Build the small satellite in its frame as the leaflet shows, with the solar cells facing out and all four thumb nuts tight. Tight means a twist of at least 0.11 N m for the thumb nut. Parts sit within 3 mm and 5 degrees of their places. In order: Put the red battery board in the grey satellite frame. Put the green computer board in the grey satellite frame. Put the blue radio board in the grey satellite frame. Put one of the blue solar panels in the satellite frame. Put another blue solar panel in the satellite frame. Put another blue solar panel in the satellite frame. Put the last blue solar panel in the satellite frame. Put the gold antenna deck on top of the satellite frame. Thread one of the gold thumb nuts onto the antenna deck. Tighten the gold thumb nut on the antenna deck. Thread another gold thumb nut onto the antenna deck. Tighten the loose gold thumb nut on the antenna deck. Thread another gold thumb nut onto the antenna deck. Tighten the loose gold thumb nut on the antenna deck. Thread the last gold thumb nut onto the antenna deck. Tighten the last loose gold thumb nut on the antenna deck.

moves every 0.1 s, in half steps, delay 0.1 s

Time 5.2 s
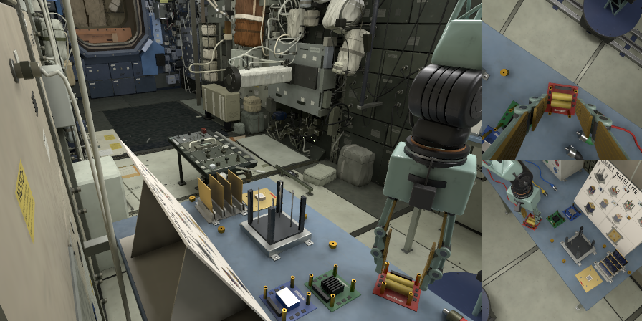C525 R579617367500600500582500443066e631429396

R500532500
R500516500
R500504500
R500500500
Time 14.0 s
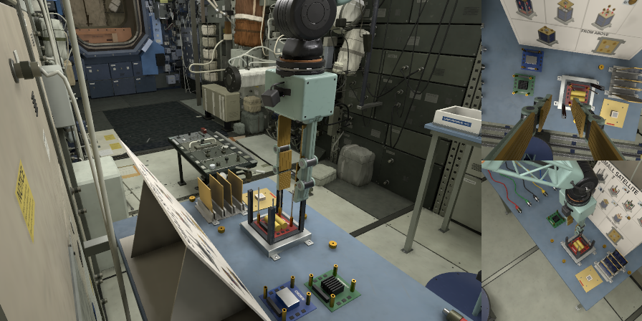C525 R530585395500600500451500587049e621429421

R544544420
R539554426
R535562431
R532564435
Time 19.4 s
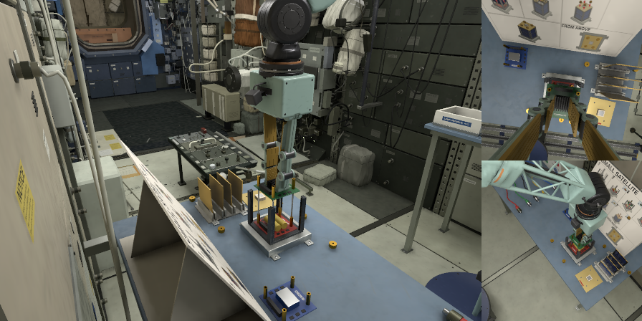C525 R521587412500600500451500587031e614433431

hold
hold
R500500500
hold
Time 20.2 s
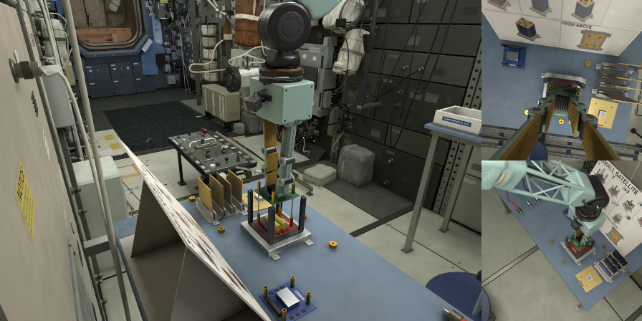C525 R521593412500600500451500587031e612436430

R500556500
R500546500
R500532500
R502520500
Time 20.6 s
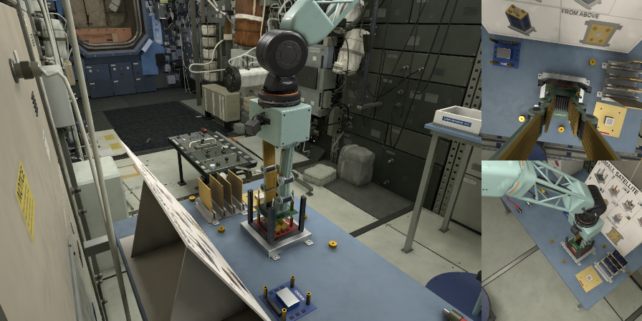C525 R521603412500600500451500587031e608441429

R500516500500500500500
R500514500
R500512500
R500508500
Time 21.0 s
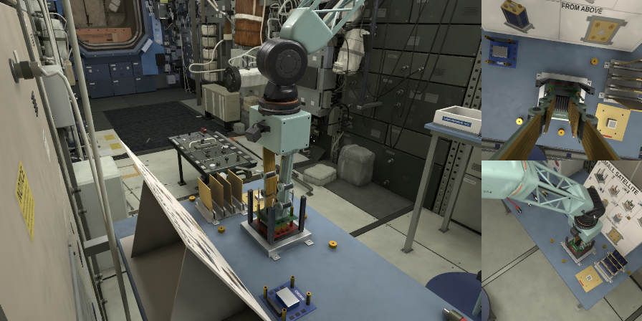C525 R521606412500600500451500587031e607443429

hold
hold
R502504500500500500510
hold
hold
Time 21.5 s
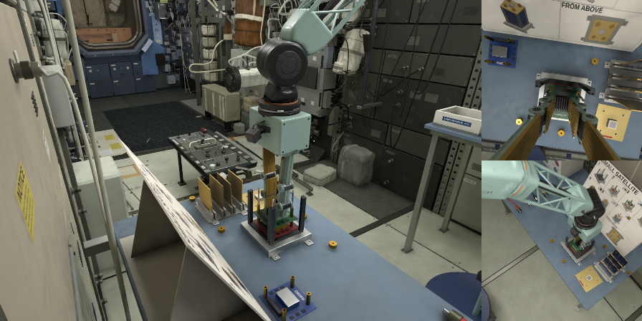C525 R521607412500600500451500587040e607443429

hold
hold
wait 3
R498472500
R498442500
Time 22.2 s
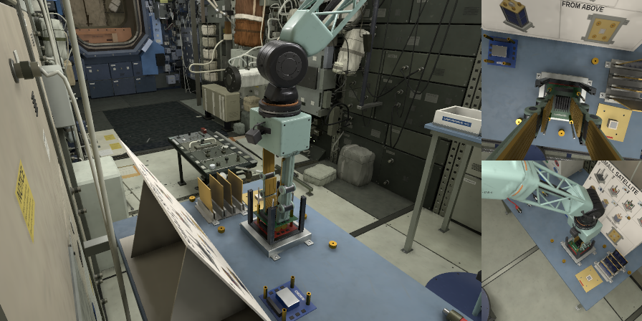C525 R521606412501600500451500587041e608442429

R500412500
R501404496500500500515
R502414471
R501434443
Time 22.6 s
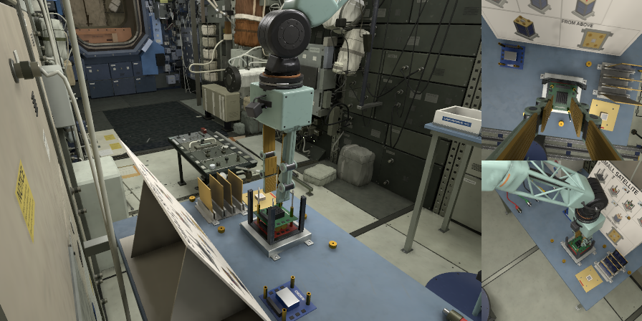C525 R521587411499600500451500587042e616431430

R499472413
R501500397
R500526391
R501546397
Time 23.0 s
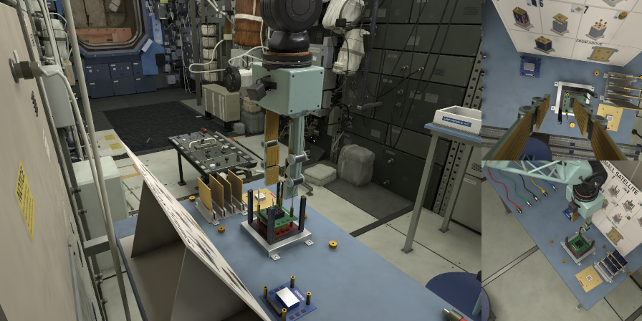C525 R521582392500600501451499587056e616435418

R500558405
R501568413
R500576419
R500576425496500502500
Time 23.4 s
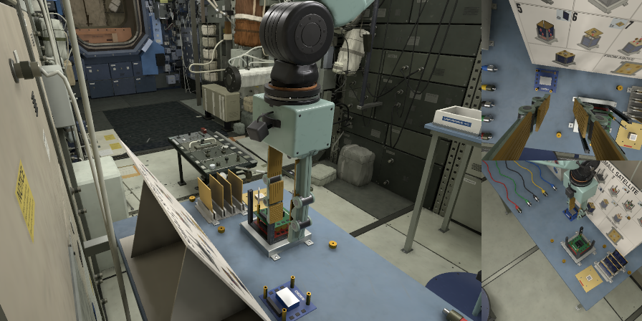C525 R522595372501600502451499587056e611446405

R500566439
R500552456
R499540476
R500534488
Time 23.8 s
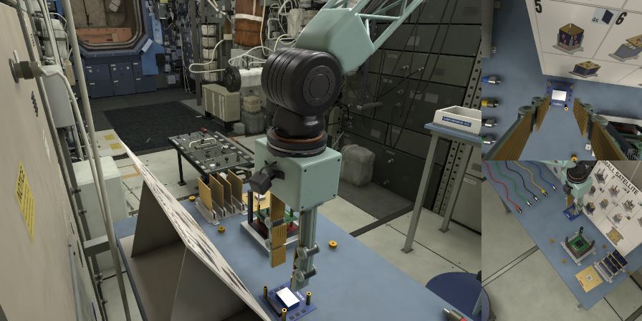C525 R522608360501600501451499587056e608455398

R499518496
hold
hold
R500520502
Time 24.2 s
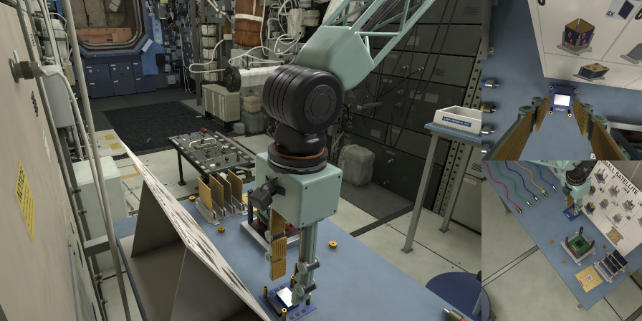C525 R522611359500600500451500587056e608456398

R500538500
R500542500
R500532500
R500516500
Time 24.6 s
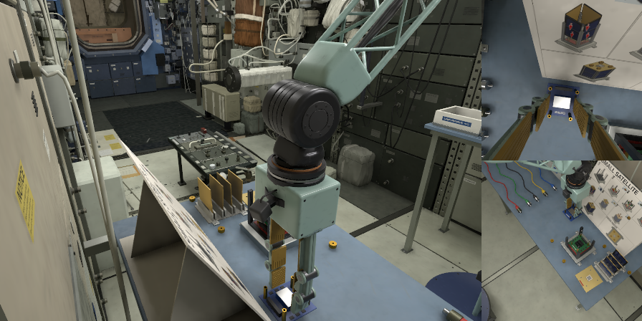C525 R522618359500600500451500587056e606461397

hold
hold
R498500500500500500472
hold
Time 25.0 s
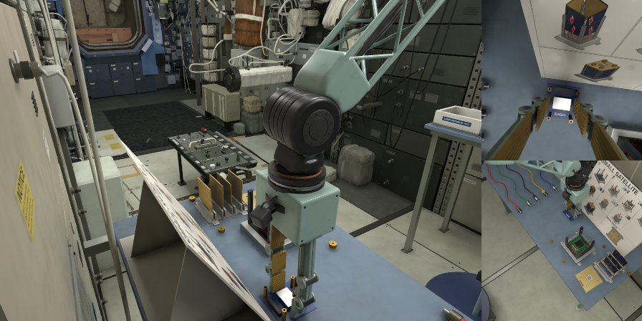C525 R522620359500600500451500587056e605461397

R500500500
hold
hold
hold
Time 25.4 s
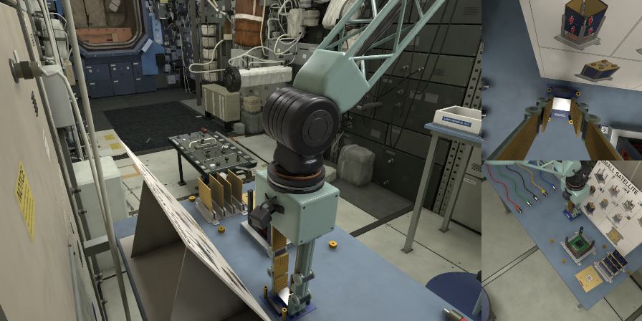C525 R522620359500600500451500587039e605461397

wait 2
R501472504
R499444510
R499414526
R499406540
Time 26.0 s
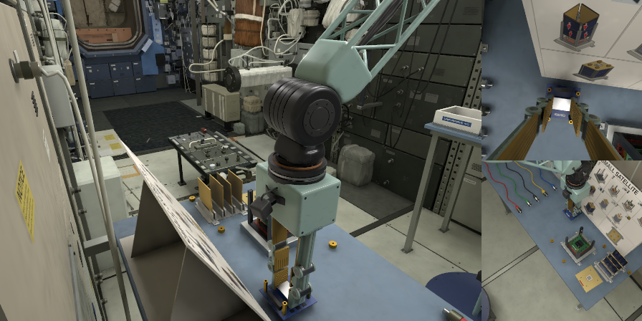C525 R521612361499600500451500587039e609453400

R501400552
R500404559
R499416571
R499430583
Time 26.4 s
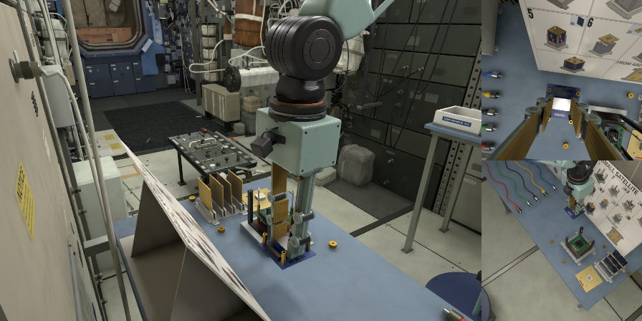C525 R521589375499600499451500587039e615439410

R500452597
R500472607
R498488609
R498496605
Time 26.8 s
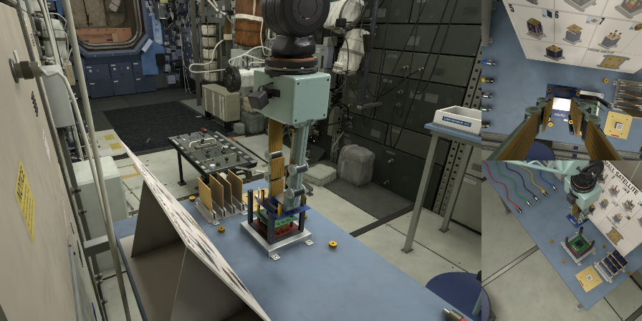C525 R521582394499600499451501587039e617432423

R499504589
R501508566
R501516538
R500522518
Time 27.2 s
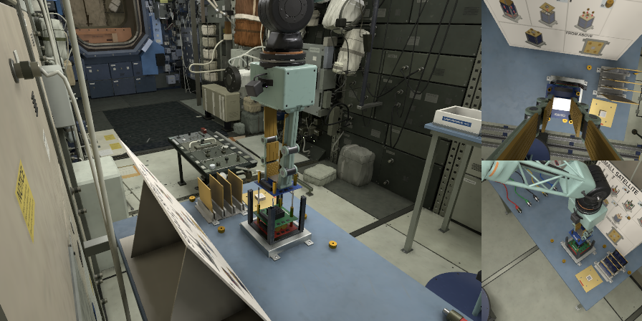C525 R521583412500600499451501587039e616431431

R499518504
hold
hold
R500502500
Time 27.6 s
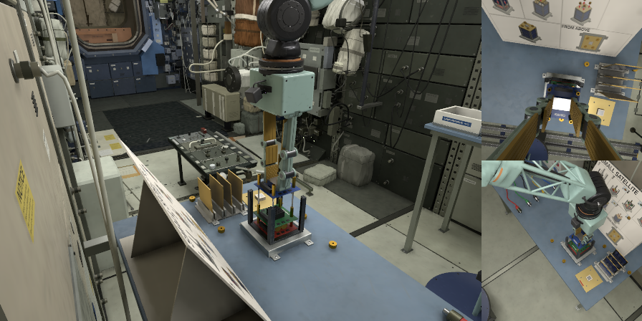C525 R521585412500600500451500587039e615432431

R500504500
R500506500
R500508500
R500510500
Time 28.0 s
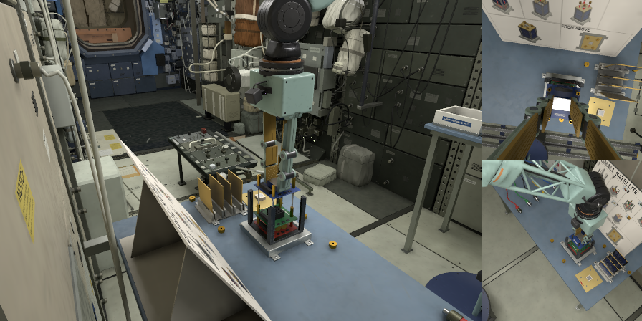C525 R521587412500600500451500587039e615432431

R500510500
hold
hold
hold
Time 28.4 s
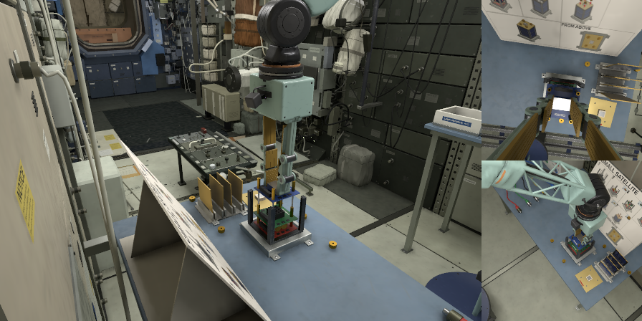C525 R521588412500600500451500587039e614433431

R500518500
R500536500
R500542500
R500532500
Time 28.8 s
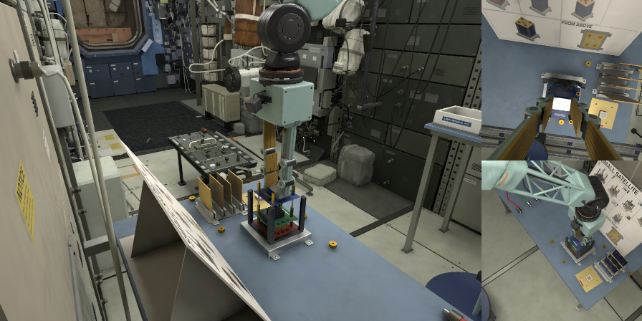C525 R521594412501600500451500587039e612436430

R500524500
R500518500
R500512500
R500510500
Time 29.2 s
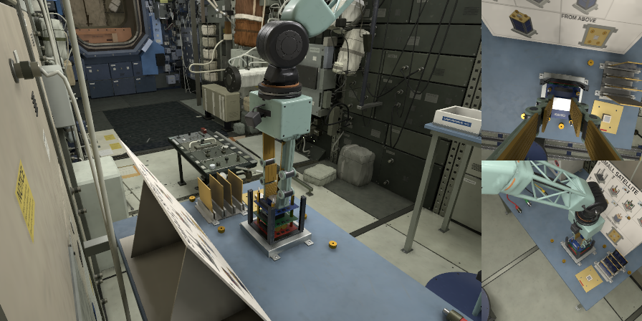C525 R521598412500600500451500587039e610438430

hold
R502502500
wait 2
R500504500500500500510
hold
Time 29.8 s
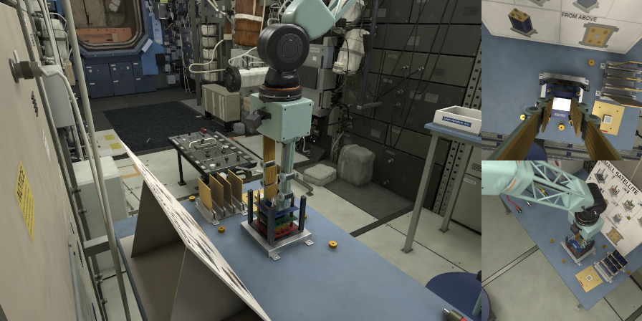C525 R521599412500600500451500587039e610439430

hold
hold
R500498500
hold
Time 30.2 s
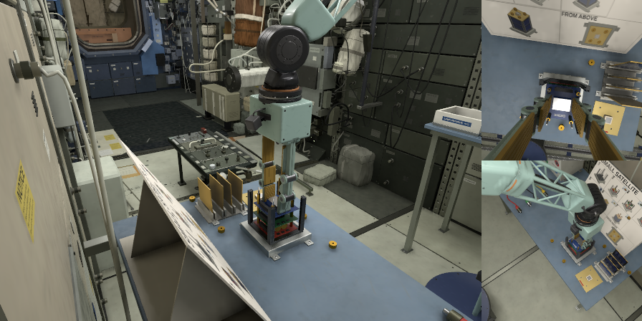C525 R521599412500600500451500587049e610439430

hold
R500476500
R500448500500500500464
R499420504500496500500
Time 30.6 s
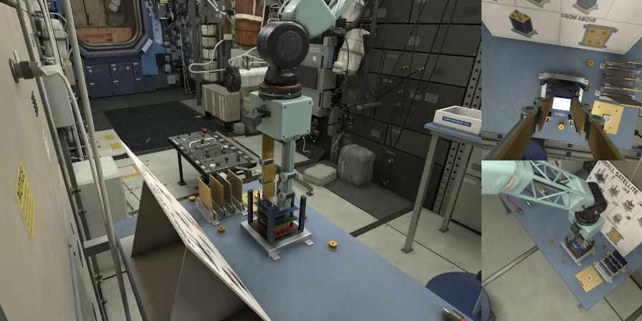C525 R521591412500600500450500587048e612436430

R491416511500488500500
R478440531500464498500
R464474549500440498500
R455502558500430498500
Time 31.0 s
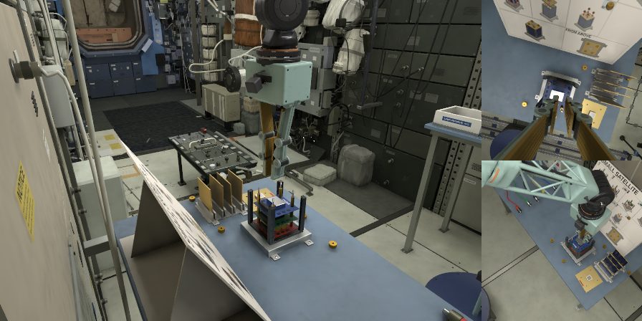C525 R515581420500600500425500566013e615432435

R457506560500428500500
R459510560500430500500
R459514558500430502500
R461520556502430502500
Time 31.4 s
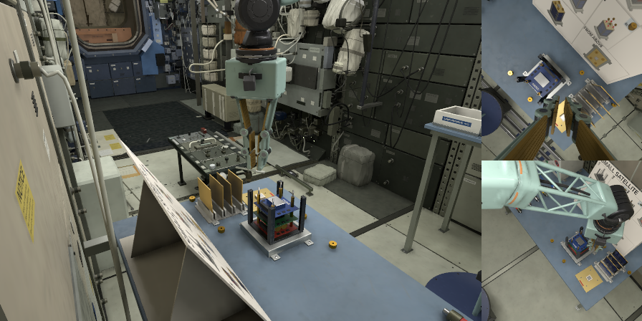C525 R508583431501600499403501525013e608438442

R461524556502430502500
R461528554500430502500
R464530551500434502500
R469526542501446504500
